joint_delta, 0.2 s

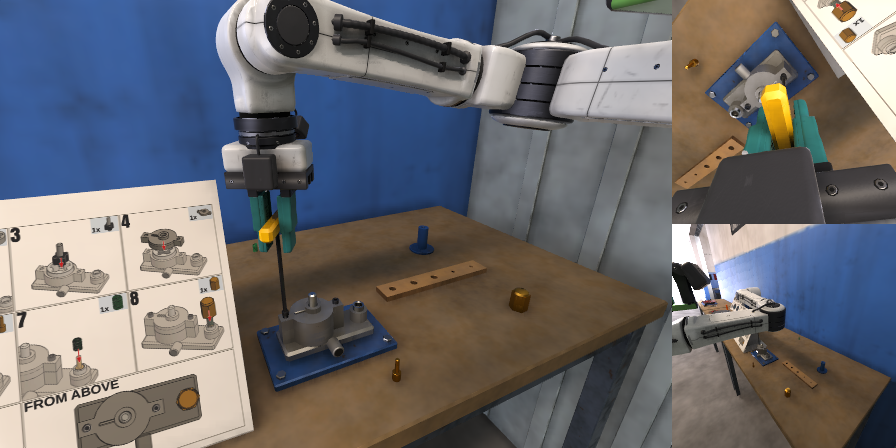R joints 9 89 -82 108 93 -99 -55, 746 317 190, -1 -1 -100, 42 91 -1, 20. Torso joints 404. Base. Camera 356 364 364, 88 -29 -37, -31 -95 -2

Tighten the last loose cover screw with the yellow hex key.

R503505493503502512694480 B500500500
